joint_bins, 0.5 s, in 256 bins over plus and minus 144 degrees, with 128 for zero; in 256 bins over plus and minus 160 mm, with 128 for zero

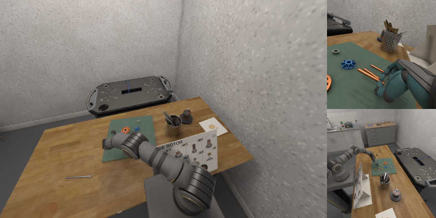R joints -43 74 3 62 132 -74 -5, 500 228 49, 43 -10 -90, -10 -99 6, 0, tips 15 31 90, 15 46 92, 6 37 53. Torso joints 591. Base. Camera 18 136 816, 67 -21 -71, -30 -95 0

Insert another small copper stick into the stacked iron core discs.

128 116 123 147 117 133 124 0 128 128 128 128 128 128 128 128 128 128 128 128 128
